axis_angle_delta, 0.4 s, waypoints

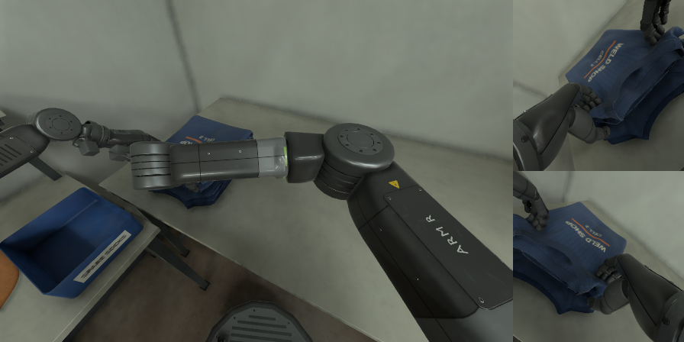R 459 204 91, 10 10 -99, 98 -18 8, 46, tips 15 16 125, 21 77 125, 4 78 126, -13 77 122, -27 80 110. L 534 396 79, 7 -6 -100, -81 58 -9, 49, tips 15 -16 124, 20 -81 125, 4 -79 125, -13 -78 122, -28 -80 110. Base. Head 5 38. Camera 159 11 466, 68 7 -73, 9 -100 -1

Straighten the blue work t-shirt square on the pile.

right position: -0.4 0.0 -0.1; gripper: 5.7; thumb: 0.0 -0.6 0.0; index: 0.0 0.6 0.0; middle: 0.0 0.6 0.0; ring: 0.0 0.6 0.0; little: 0.0 0.7 0.0
left position: -0.3 0.2 -0.1; rotation: 0.11 0.99 -0.07 0.1; gripper: 6.2; thumb: 0.0 0.6 0.0; index: 0.1 -0.7 0.0; middle: 0.0 -0.9 0.0; ring: 0.0 -0.6 0.0; little: 0.0 -0.6 -0.1
base: 0.0 0.0 0.0
